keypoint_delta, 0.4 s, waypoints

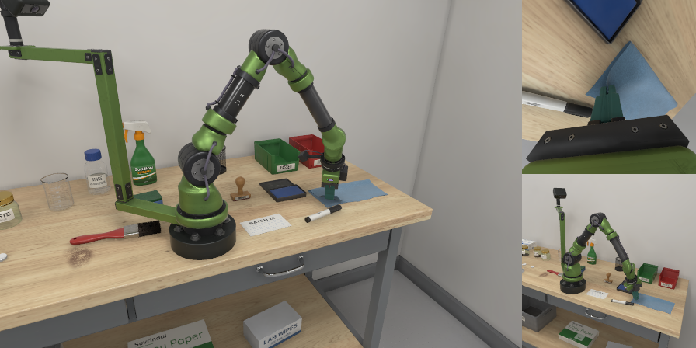R 221 491 979, 8 94 33, 24 -34 91, 3. Camera 521, 0 40 92, 100 -1 0

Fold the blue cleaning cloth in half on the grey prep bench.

R498506498497505485505494516
